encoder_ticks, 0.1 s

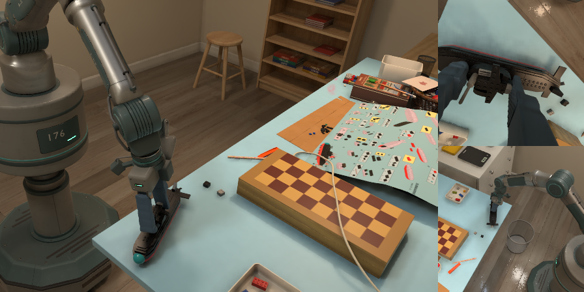R joints 10 50 80 15 47 -43, 696 -71 64, 9 18 -98, -40 91 12, 64. Torso joints 102. Camera 1179 -550 697, -48 68 -56, 78 62 9
2163,2615,2958,2218,2587,1556,64,102

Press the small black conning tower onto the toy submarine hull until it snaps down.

2163,2618,2958,2218,2583,1556,62,102
